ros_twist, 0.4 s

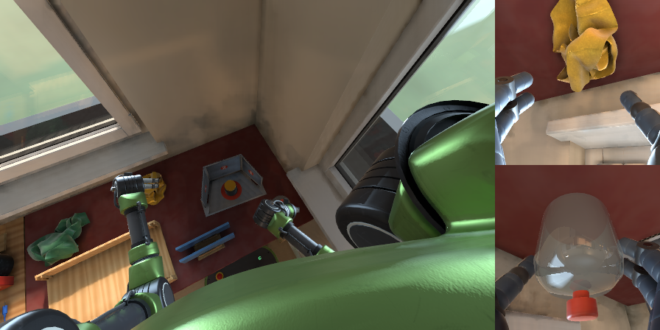R 283 -264 62, 38 -22 -90, 51 86 1, 78, tips 0 -48 145, 12 48 147, -12 48 147. L 584 246 131, 39 -19 -90, 44 90 0, 89, tips 0 54 146, 12 -53 147, -12 -53 147. Base. Camera 91 -25 967, 42 -18 -89, -38 -92 0

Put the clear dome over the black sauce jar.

right_twist: {linear: {x: 0.031, y: 0.031, z: 0.187}, angular: {x: 0.00, y: -0.01, z: 0.30}}
right_gripper: {position: 0.063}
right_thumb: {thumb_x: 0.000, thumb_y: 0.000, thumb_z: 0.000}
right_index: {index_x: 0.000, index_y: 0.000, index_z: 0.000}
right_middle: {middle_x: 0.000, middle_y: 0.000, middle_z: 0.000}
left_twist: {linear: {x: 0.000, y: 0.000, z: 0.000}, angular: {x: 0.00, y: 0.00, z: 0.00}}
left_gripper: {position: 0.090}
left_thumb: {thumb_x: 0.000, thumb_y: 0.000, thumb_z: 0.000}
left_index: {index_x: 0.000, index_y: 0.000, index_z: 0.000}
left_middle: {middle_x: 0.000, middle_y: 0.000, middle_z: 0.000}
cmd_vel: {linear: {x: 0.000, y: 0.000}, angular: {z: 0.000}}
